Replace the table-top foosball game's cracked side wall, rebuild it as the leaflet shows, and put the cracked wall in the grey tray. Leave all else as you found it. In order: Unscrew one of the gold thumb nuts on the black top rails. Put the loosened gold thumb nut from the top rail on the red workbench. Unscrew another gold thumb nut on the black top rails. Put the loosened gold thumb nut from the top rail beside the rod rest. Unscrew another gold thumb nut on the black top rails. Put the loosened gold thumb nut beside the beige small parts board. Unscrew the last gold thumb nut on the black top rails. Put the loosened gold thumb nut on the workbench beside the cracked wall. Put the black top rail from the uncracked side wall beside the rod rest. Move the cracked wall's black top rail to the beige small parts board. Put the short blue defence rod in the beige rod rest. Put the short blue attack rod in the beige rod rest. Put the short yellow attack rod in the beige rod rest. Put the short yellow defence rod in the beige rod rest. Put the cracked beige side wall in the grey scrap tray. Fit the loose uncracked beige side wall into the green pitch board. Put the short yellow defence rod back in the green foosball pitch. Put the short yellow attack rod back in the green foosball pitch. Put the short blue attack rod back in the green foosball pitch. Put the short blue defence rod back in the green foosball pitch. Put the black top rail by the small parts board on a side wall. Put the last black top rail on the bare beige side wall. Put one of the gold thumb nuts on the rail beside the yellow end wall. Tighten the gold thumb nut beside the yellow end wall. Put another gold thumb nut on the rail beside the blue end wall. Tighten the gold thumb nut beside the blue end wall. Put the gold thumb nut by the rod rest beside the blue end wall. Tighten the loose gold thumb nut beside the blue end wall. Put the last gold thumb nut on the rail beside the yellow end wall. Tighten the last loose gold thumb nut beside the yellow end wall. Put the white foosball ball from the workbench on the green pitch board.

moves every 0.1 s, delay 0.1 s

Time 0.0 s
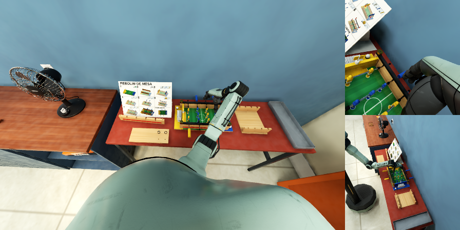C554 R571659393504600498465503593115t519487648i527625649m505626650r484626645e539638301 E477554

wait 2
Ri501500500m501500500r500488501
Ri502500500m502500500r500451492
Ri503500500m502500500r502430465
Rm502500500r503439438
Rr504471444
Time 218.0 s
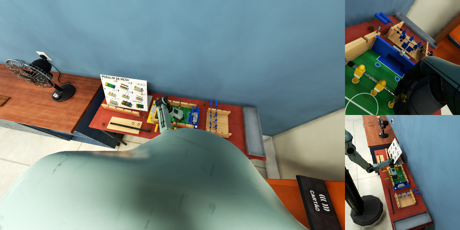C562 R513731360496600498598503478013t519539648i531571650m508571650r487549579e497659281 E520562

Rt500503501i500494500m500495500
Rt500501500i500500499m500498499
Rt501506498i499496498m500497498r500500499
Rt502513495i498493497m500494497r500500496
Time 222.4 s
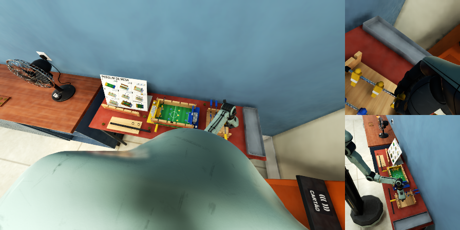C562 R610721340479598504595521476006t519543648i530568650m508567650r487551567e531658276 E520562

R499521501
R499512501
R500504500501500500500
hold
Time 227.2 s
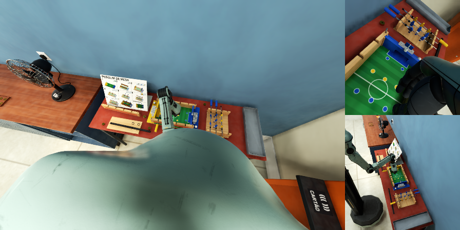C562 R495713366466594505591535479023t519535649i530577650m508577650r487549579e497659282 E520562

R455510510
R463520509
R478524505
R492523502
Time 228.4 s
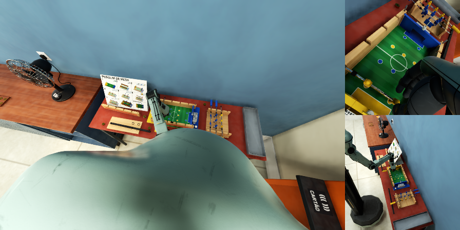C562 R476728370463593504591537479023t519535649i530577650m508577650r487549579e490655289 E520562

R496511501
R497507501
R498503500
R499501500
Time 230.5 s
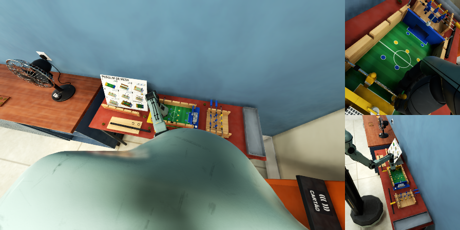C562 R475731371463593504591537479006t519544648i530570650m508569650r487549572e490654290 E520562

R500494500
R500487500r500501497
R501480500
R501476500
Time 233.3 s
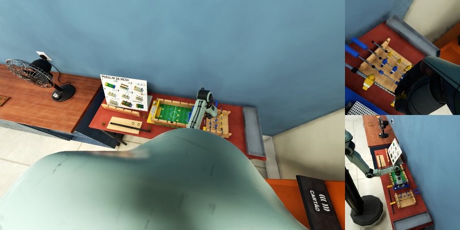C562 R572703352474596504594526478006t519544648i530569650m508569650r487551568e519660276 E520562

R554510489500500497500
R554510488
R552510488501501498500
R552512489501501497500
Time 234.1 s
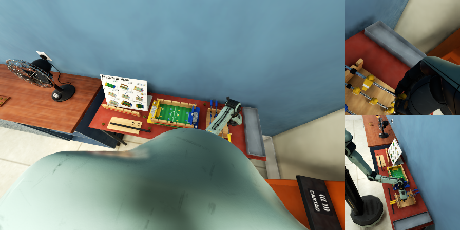C562 R618714342478597504595522478006t519544648i530569650m508569650r487551568e538654279 E520562

R515527498501500498500
R504527500
R500522501
R499513502
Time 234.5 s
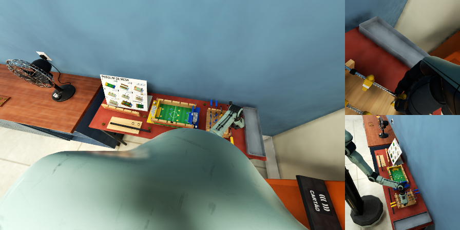C562 R622726341479598504595521478006t519544648i530569650m508569650r487551568e541653280 E520562

hold
R500500501500501499500
hold
R499499500
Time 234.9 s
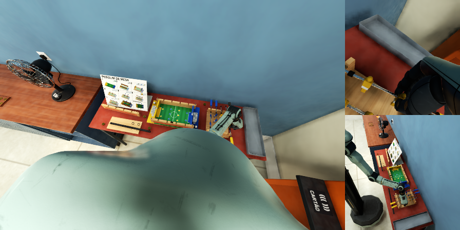C562 R622727341480598504595521478005t519545648i530568650m508569650r487551568e540653281 E520562

hold
hold
R500500500500502500500
R500500500499504500500
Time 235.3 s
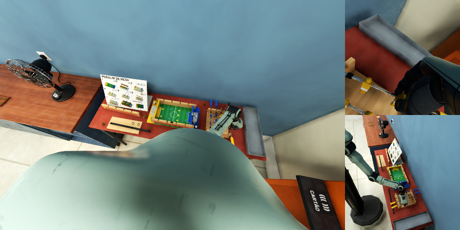C562 R622727341480598505595520476005t518544648i530568650m508569650r487551568e540653281 E520562

R500499500499506500500
R499499500499507500500
R499500500499506500500
R500500500499504500500
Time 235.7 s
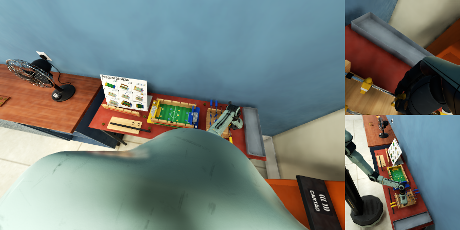C562 R622727341481598505593520468005t518544648i530568650m508569649r487551568e541652282 E520562

hold
R500500500500501501500
hold
R500499500
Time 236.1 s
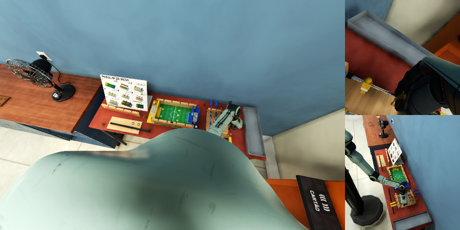C562 R622727341480598505591521465005t518544648i530568650m508569650r487551568e542651284 E520562

hold
R501503500500501500500
R502507500499503500500
R501508500
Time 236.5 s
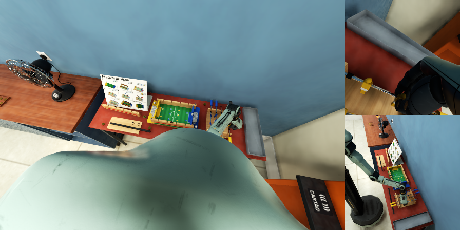C562 R622728341480598505591520463005t518544648i530568650m508569650r487551568e543650285 E520562

R500509500
R500509499
R500507499t502513496i499492497m500493498
R500504500t501504499i500497499m500498499
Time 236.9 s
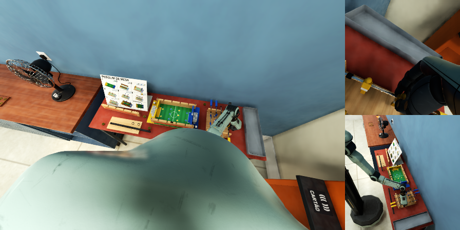C562 R622732341480598505591520463005t518544648i530568650m508569650r487551568e544649286 E520562

Rt500499500i500501500m500501500
hold
R500500500i499501500m500501500
Rt500500499i500501500m500501500
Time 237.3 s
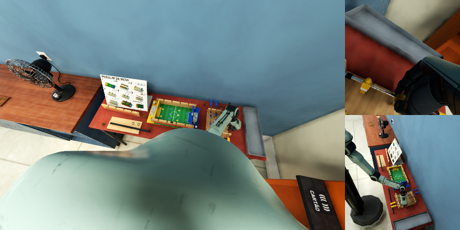C562 R622733341480598505591520463009t518542649i530570650m508571650r487551568e544649286 E520562

Rt500497500i500503500m500503500
Rt500493500i500507500m500506500r500499503
Ri500506500r500498507
Rt501496500r500497508
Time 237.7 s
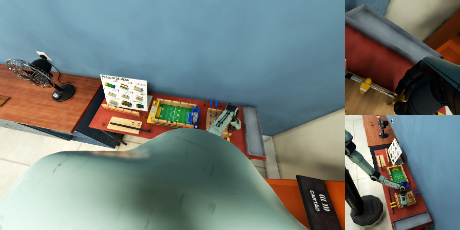C562 R622733341480598505591520463020t518537648i530576650m508576650r487550571e544649286 E520562

Rr500498508
hold
Rr500500503
R501495499
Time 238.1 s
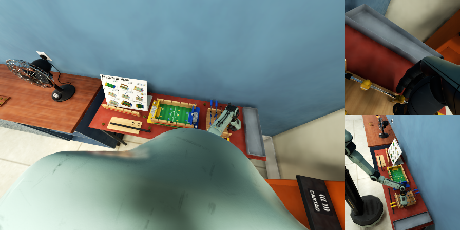C562 R622733341480598505591520463022t519536648i530577650m508577650r487548579e544649286 E520562

R501489499r500500501
R502488499
R502489499
R501493500
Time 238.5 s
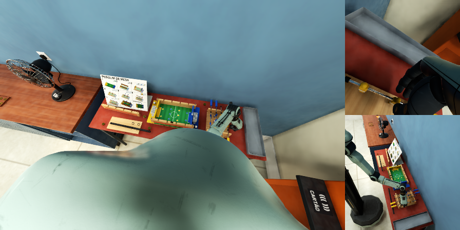C562 R623728340480598505591520463022t519536648i530577650m508577650r487548579e543650285 E520562

R500498500
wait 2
Rt500499501i501502501
Rt500490502i501513502m500507501r500499505
Rt500473503i499530503m500522503r499501527
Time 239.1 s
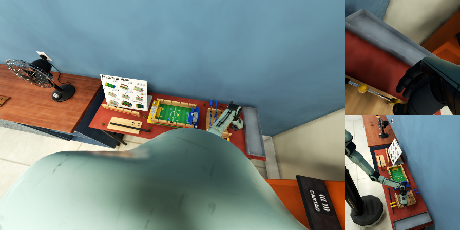C562 R623727340480598505591520463027t519533649i531581651m508579650r487548581e543650285 E520562

Rt500460500i497539500m499535502r497530558
Rt501462497i496534496m498535500r497563559
Rm497527497r498575536
Rm498515497r500546509
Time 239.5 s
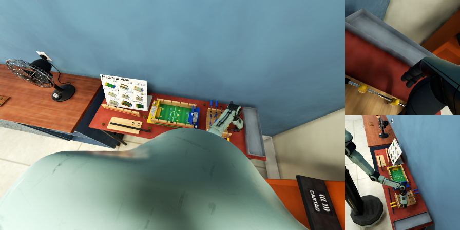C562 R623727340480598505591520463110t520490649i527620651m506619652r483603647e543650285 E520562

Rr500522498
Rr500508498
R500495500t500506501i500500499m500497500r500500499
R499486500t500510501i500496500m500493500r500493500
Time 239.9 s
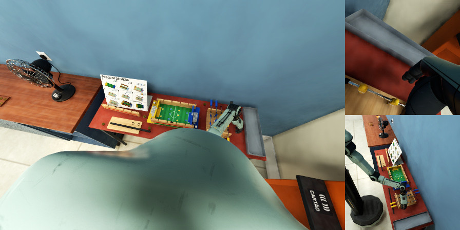C562 R623726340480598505591520463115t520489648i527620651m505625650r484624645e543650285 E520562

R493477500t499512501i500493499m500490500r500489500
R481470500t499511500i500495498m500489500r500489500
R475472501502497501500t500511500m500489500r500489500
R478484501505492502500t500511500i500497499m500489500r500489500
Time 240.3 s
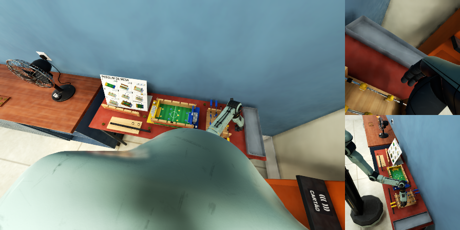C562 R616715341480598506591521465089t519504649i527611650m505612650r484610645e537654281 E520562

R480494501508488504500t500511500i500494500m500489500r500489500
R478498500510486505500t500510500i500490500m500489500r500489500
R473500500510485504500t500509500i500489500m500489500r500489500
R466502500510485504500t500509500i500489500m500489500r500489500
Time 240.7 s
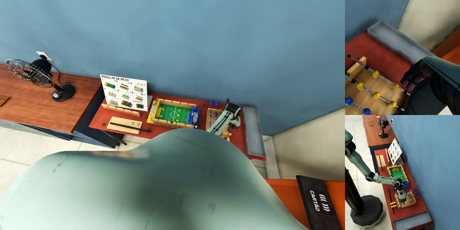C562 R606714342473595514595529487064t520516649i527601650m505598650r484596645e529660271 E520562

R462502501511486504500t500508500i500489500m500489500r500489500
R461501502511486504500t500508500i500489500m500489500r500495500
R461502503511485505500t500503500i500489500m500495500r500495500
R461502503510485505500t500503500i500495500m500496500
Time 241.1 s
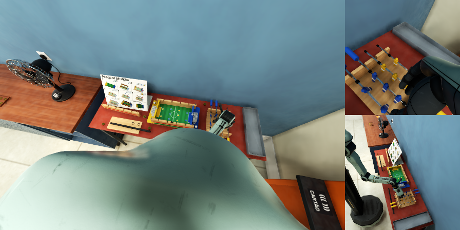C562 R590714343464591522593534513042t519525649i527588650m505585650r484587645e520664260 E520562

R461502502510485505500t500499500i501500500m500499500
R461501502511485504500t500505499i500499500m500497500
R461500502511486504500t500501500i500499500m500499500
R462500502511486505500t500503500
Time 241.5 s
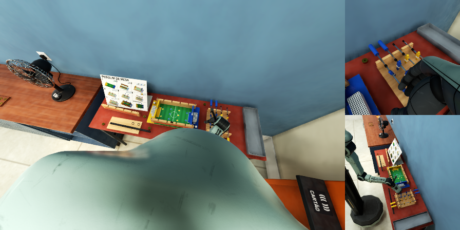C562 R572715345454585526585535539037t520528649i527585650m505583650r484584645e512666251 E520562

R463500502511485505500t501509498i500495499m500498499
R462500503510485505500t500501500i500499500m500501500
R462501503510486505500
R462502503511486505500
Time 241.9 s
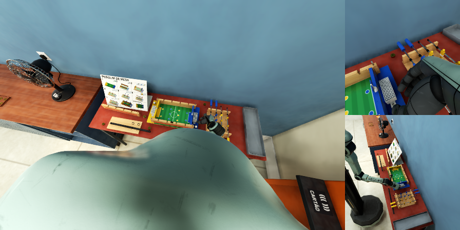C562 R555715347442577526572532562034t520530648i527583650m505583650r484584645e506666245 E520562

R462502503511485505500
R462503503511485504500
R462503503510486504500
R462502503510486505500
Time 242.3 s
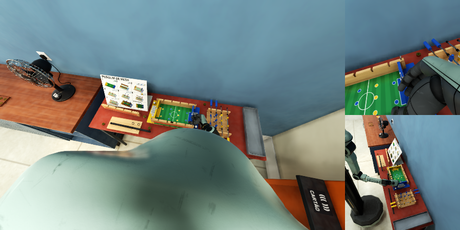C562 R538715349433570524554524580036t519529649i527584650m505584650r484584645e503666242 E520562

R462502502510485505500
R463501502510485505500
R466501503510485505500
R473502503511486504500
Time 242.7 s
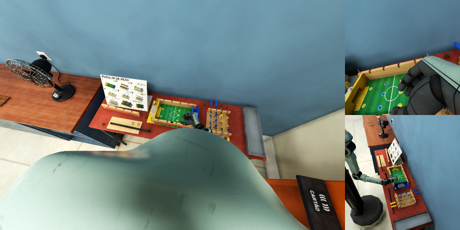C562 R521715351424562518533514593036t519529649i527584650m505584650r484584645e503666242 E520562

R476504503509487504500
R472507503506490503500
R474510503504495502500
R485516501
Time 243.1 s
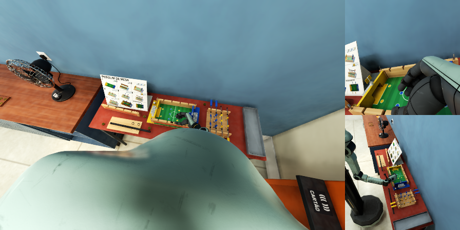C562 R509718353419557512518505598036t519529649i527584650m505584650r484584645e504666243 E520562

R495516500
R500509500500500500500
R501503500
hold
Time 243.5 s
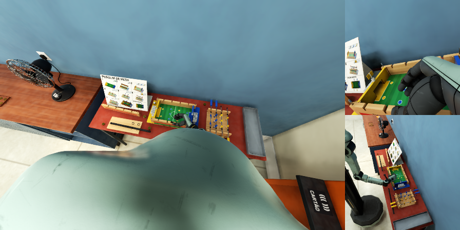C562 R508722353419557512518504598036t519529649i527584650m505584650r484584645e505666244 E520562

hold
R500507498
R501514497
R502518499
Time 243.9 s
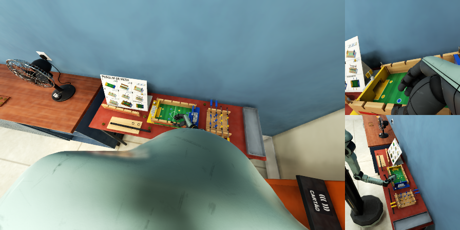C562 R509725352419557512518504598036t519529649i527584650m505584650r484584645e505666245 E520562

R501519500
R500517500
R500514499
R500511499
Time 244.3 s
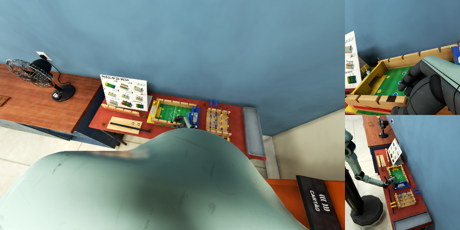C562 R509733352419557512518504598036t519529649i527584650m505584650r484584645e507666247 E520562

R500508500
R500504500
hold
hold
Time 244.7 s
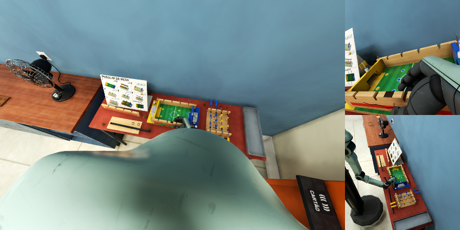C562 R509735352419557512518504598036t519529649i527584650m505584650r484584645e508666248 E520562

R500501500
Rt500502500i500498500m500498500r500498500
Rt500505500i500495500m500495500r500495500
hold
Rt500505500i500495500m500495500r500495500
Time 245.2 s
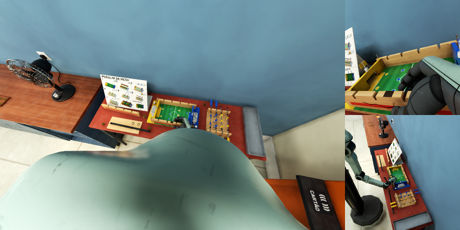C562 R509735352419557512518504598030t520532649i527581650m505581650r484581645e508666248 E520562

Rt500504500i500495500m500495500r500495500
Rt500504500i500495500m500495500r500495500
Rt500504500i500495500m500495500r500495500
Rt500504500i500495500m500495500r500495500
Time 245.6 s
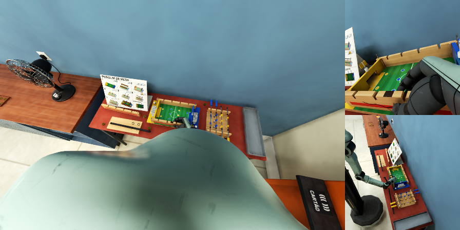C562 R509735352419557512518504598019t520537649i527575650m505575650r484575645e508666248 E520562

Rt500504500i500495500m500495500r500495500
Rt499500500i500495500m500495500r500495500
Rt500504499i500498499m500499499r500494500
Rt501512496i500495498m500498498r500498499
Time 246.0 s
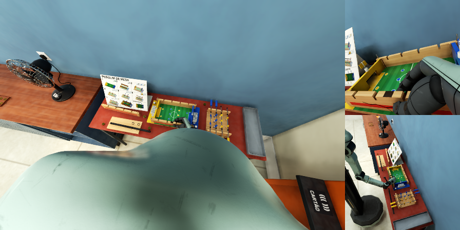C562 R509735352419557512518504598014t520538649i527570650m505570651r484570646e508666248 E520562

R500501500t502520494i500492497m500497498r500497499
R500501500t502521493i500491497m500495498r501496499
Ri500490497r501497499
R500497500r501496499
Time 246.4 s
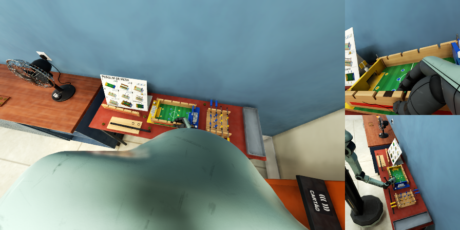C562 R509736352419557512518504598011t520540648i527570650m505570650r484569646e508666249 E520562

R500493500t501519494r500496498
R500491500i499490496
R500492500500500501500
R500495500
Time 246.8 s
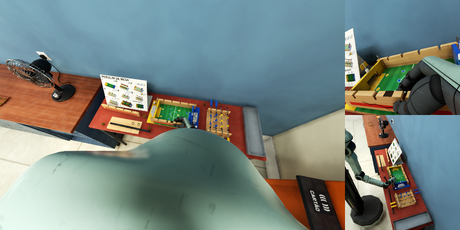C562 R509733352419557512518504598011t520540648i527570650m505570650r484569646e507666247 E520562

hold
hold
R501493499
R501486499
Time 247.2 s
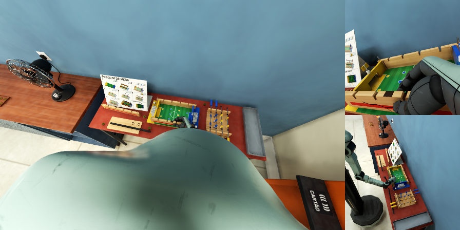C562 R509732352419557512518505598011t520540648i527570650m505570650r483569646e507666247 E520562

R501483499
R501482499
R501483499
R501485499
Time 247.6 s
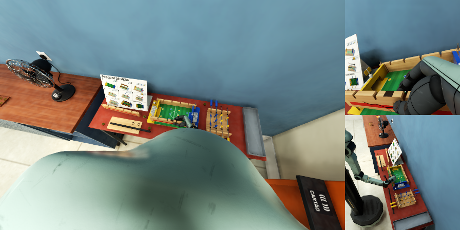C562 R509725352419557512518504598011t519540648i527570650m505570650r483570646e505666244 E520562

R501490499
hold
R501496499
Rt505518494
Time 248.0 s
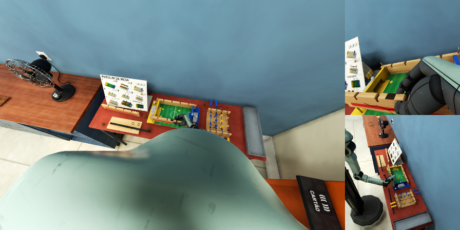C562 R509722351419557512518505598011t517541648i527571650m505571650r483570646e505666243 E520562

hold
R501497499500500499500
R500495499500500498500
R500492499500500498500
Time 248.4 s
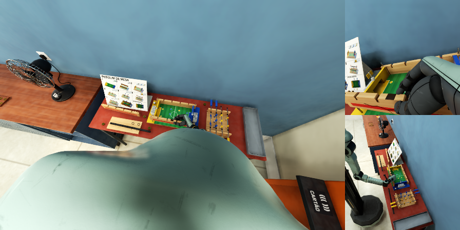C562 R509722351419558512518505598011t518541648i527571650m505571650r483570646e504666243 E520562

R500490499t506518494
R500493499
Ri500497500m501492497r501494498
Rt499511496i500496499m501495498r501497499
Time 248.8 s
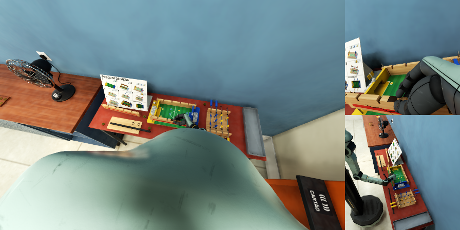C562 R509719352420559512518504598000t522550646i527564648m505569649r483569646e504666243 E520562

Rm500498499r501497499
R500501500t500509497i500494498m500499500
Rt499492503i500503501m500503502r499500501
Rt499495503i500500501m500499502r499497501
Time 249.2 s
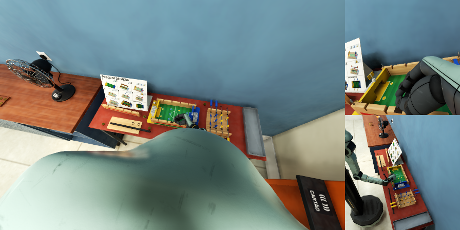C562 R509719352420559512518504598000t521552645i527565648m505564648r484566645e504666243 E520562

R500497500t499497503i500499501
R500490500t499501501m500496501r500497500
Rt500494500i500506500m500507500r500508500
R499503500500500501500t500490500i500511500m500512500r500511500
